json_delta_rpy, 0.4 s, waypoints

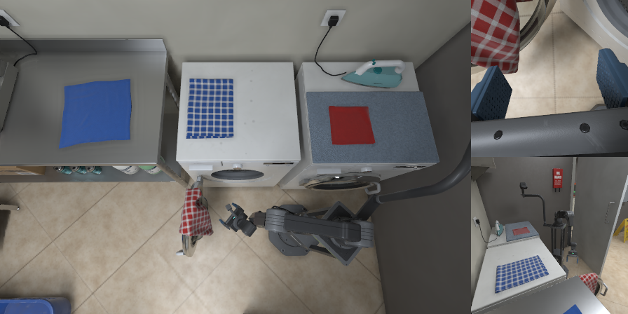R 401 276 669, 64 7 -76, 10 -99 0, 94. Camera 339 299 1957, 19 -20 -96, -71 -70 0

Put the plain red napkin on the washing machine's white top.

{"arm": {"position": {"x": 14.0, "y": -29.4, "z": 89.4}, "rotation": {"roll": -0.2, "pitch": 0.4, "yaw": -8.6}}}
